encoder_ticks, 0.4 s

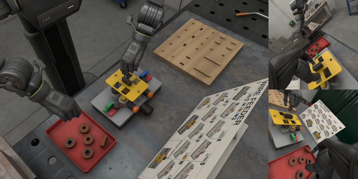R joints 119 66 -120 114 87 -47 21, 517 -242 162, 0 1 -100, 88 48 0, 24, tips 13 14 105, 13 64 105, 5 37 62, -8 34 56, -18 33 50. L joints 99 34 -99 94 114 -49 -29, 520 14 161, 2 -4 -100, -16 99 -4, 17, tips 13 -19 104, 13 -61 105, 5 -37 61, -8 -34 55, -18 -33 48. Torso joints 706. Base. Camera 905 -339 778, -41 40 -82, 70 71 0
3401,2796,678,3340,3038,1518,2285,24,13,14,105,13,64,105,5,37,62,-8,34,56,-18,33,50,3177,2431,919,3121,3348,1493,1723,17,13,-19,104,13,-61,105,5,-37,61,-8,-34,55,-18,-33,48,706,0,0,2048

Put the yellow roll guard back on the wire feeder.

3401,2796,678,3339,3038,1518,2285,24,13,14,105,13,64,105,5,37,62,-8,34,55,-17,32,49,3306,2665,861,3338,3253,1486,1965,33,13,-8,104,12,-70,105,5,-37,62,-8,-34,55,-18,-33,50,706,0,0,2048
